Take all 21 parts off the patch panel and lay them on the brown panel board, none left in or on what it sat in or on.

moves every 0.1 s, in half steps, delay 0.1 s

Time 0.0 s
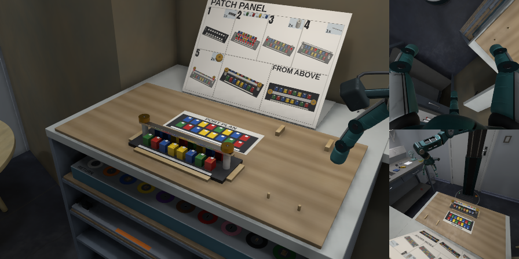C531 R560566325500600500539500592148t500416653i573542653m427542653e511488313

hold
R500494500
R500480500e500480500
R500464500e500464500
R500456500e500454500
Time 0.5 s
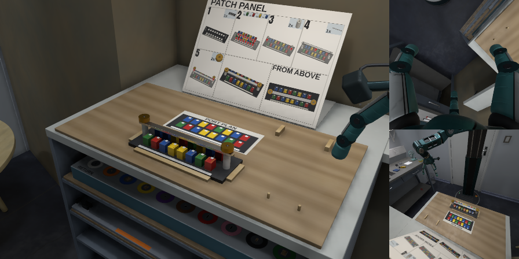C531 R560563325500600500539500592148t500416653i573542653m427542653e511486313

R498458500e500456500
R498466500e500468500
R500482500e498484498
hold
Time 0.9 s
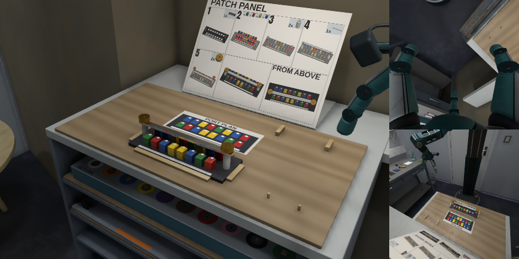C531 R559554325500600500539500592148t500416653i573542653m427542653e511477313

hold
hold
hold
R511494504501496496500t500502500i499499500m501499500
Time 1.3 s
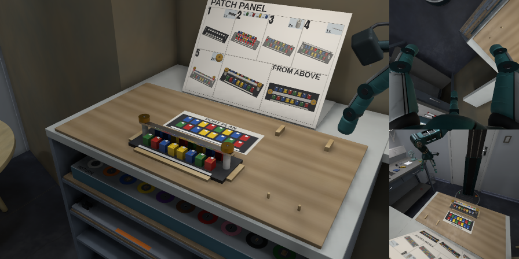C531 R560555325500600500539500592148t500416653i573542653m427542653e511477313

R525490511504492489500t500507500i494497500m506497500
R540488516507488482500t500512500i490494500m510494500
R547484519508486480500t500511500i490494500m510494500
R533488513507490486500t500508500i491495500m509495500
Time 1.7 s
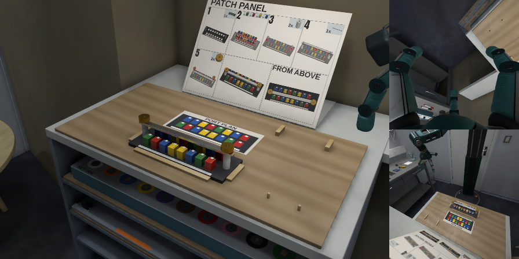C531 R566552328509600504533494594132t500426653i565537653m435537653e511475313

Rt500505500i491495500m509495500
Rt500504500i491495500m509495500
Rt500506500i491495500m509495500
Rt500507500i491495500m509495500
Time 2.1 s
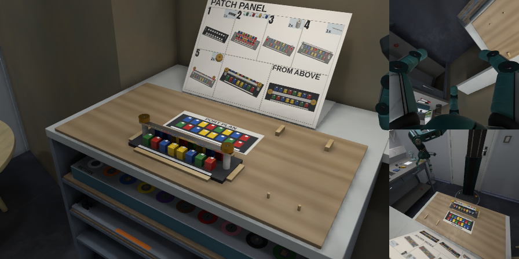C531 R569551329513599506530490595111t500433653i554531653m446531653e511473313

Rt500508500i490494500m510494500
Rt500508500i490494500m510494500
Rt500508500i490494500m510494500
Rt500508500i490494500m510494500
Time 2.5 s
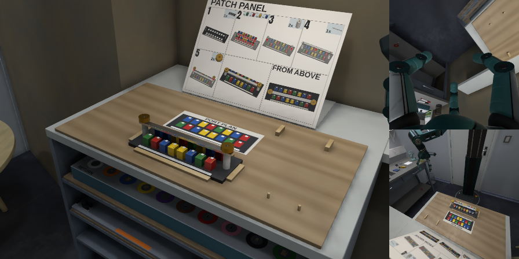C531 R569551329513599506530490595086t500443653i542524653m458524653e511473313

Rt500508500i489494500m511494500
R501502504500498500500t500510500i489494500m511494500
R498506509500494500500t500512500i489494500m511494500
R495512515500490500500t500512500i495497500m505497500
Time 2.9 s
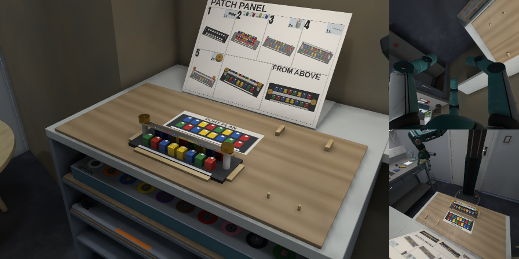C531 R569552329513599506529490595060t500454653i530517653m470517653e511474313

R492518522500486500500t500513499i495497499m505497499
R490524529500482502500t500507499e484556511
R487528533500476502500t500511496i483490493m517490493e480572514
R479534535498472502500t500502500i499500500m501500500e474570514
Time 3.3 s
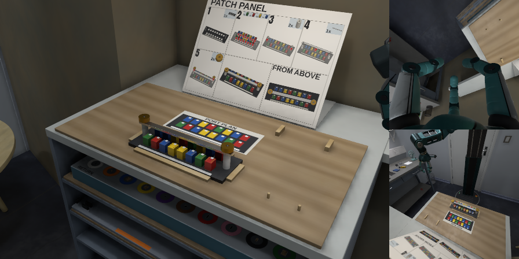C531 R567556335511599508517490598041t500468652i523514652m477514652e509480315

R475534536498470502500t500502501e470566512
R467536536498470502500t500501502
R460538533498468500500t500510497i488493495m512493495
R453538530496466501500t500501500i501501500m499501500
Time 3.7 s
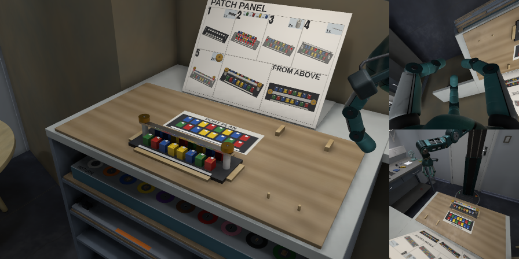C531 R561563342507599509495492600036t500472652i522513652m478513652e503495318

R446536524496464503500
R442532518496466503500t500496502
R439530511495468503500
R438526505494468501500
